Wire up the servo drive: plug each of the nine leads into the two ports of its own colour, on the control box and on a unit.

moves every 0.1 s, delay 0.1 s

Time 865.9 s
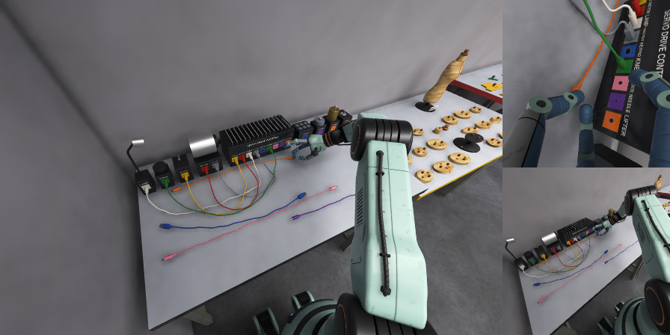C549 R551658414425563517474448581045t500488647i557533647m488507647e573572335

hold
R500500500
hold
Rt500489500i492495500m502499500
Rt500485500i479488501
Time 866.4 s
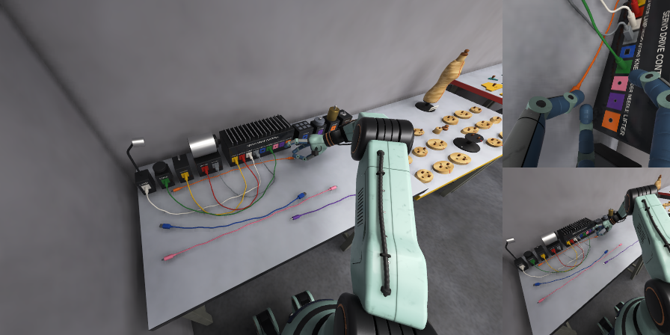C549 R551657414424563517474448581045t500488647i557533647m488507647e573571335

Ri485492503
Ri488493503
Ri488493502
Ri486492501
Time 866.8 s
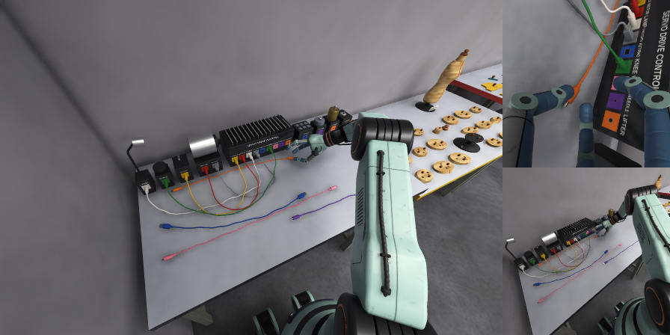C549 R551657414424563517474448581040t500474647i539523650m490506647e573571335

Ri485492499
Ri485491498
Ri485491497
Ri486492497
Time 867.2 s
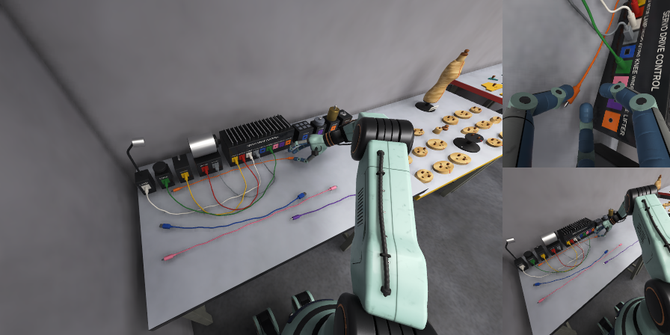C549 R551657414424563517474448581027t500473646i522513649m490506647e573571335

hold
hold
R499500500499500499500
R499499501497500497500
